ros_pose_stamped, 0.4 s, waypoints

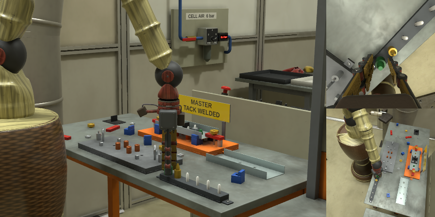R 446 -270 42, 0 0 -100, -53 -85 0, 38. Base. Camera -264 -1592 530, 45 87 -20, 89 -46 0
pose: {position: {x: 0.4458, y: -0.2698, z: 0.0415}, orientation: {x: 0.961, y: -0.276, z: -0.001, w: 0.001}}
gripper: {position: 0.0378}
base: {forward: 0.0000, left: 0.0000, turn_left: 0.000}

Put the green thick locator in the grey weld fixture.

pose: {position: {x: 0.4459, y: -0.2700, z: 0.0384}, orientation: {x: 0.961, y: -0.276, z: 0.000, w: 0.001}}
gripper: {position: 0.0198}
